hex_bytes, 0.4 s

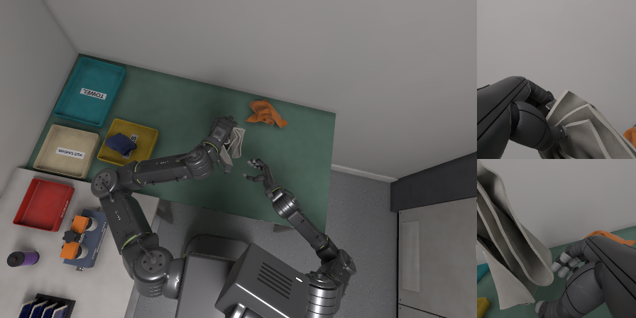R 146 993 279, -85 42 31, 35 0 94, 40, tips 13 13 104, 18 65 105, 4 66 105, -11 67 103, -23 67 92. L 67 836 376, 29 81 51, -35 59 -73, 3, tips 11 -34 103, 21 -49 106, 4 -49 106, -11 -44 103, -23 -43 92. Base. Camera 1213, 10 95 30, 99 -11 0

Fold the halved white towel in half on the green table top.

8478189AA82B7FF7F398480783A7FA8007DD8007FA7F08008008008008027F17F9800800800800800800FFF800800800800800800800800800800800800800800800800800800
